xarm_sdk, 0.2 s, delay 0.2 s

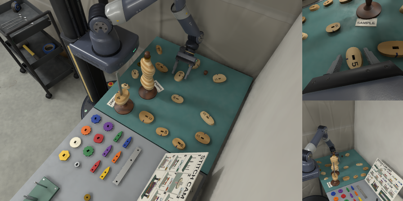R 447 150 22, 4 -71 -70, -100 -6 0, 69. Base. Camera 727 -592 986, -28 44 -85, 84 55 1
arm.set_servo_cartesian([446.8, 149.9, 21.7, 179.7, -45.2, -86.4])
arm.set_gripper_position(530)
base.move(0.0, 0.0, 0.0)

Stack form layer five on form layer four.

arm.set_servo_cartesian([447.2, 149.8, 17.1, 179.7, -45.2, -86.3])
base.move(0.1, 0.1, 0.0)
